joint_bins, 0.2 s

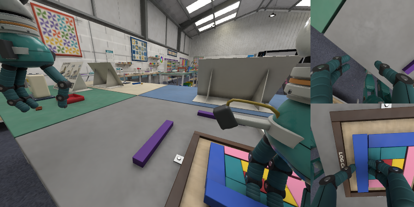R joints 96 58 -92 135 -96 71 -58, 292 -123 45, 0 0 -100, 92 -40 0, 25, tips 0 -22 145, 12 19 146, -12 19 147. L joints 83 85 -69 113 -81 85 -28, 415 317 131, 0 0 -100, 26 -96 0, 57, tips 0 38 145, 12 -36 147, -12 -37 147. Torso joints 481. Base. Camera 201 11 217, 94 11 -33, 11 -99 0

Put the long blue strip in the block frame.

128 128 128 127 128 128 127 20 128 128 128 128 128 128 128 128 128 128 128 128 128 128 128 128 117 128 128 128 128 128 128 128 128 128 128 128 128 128
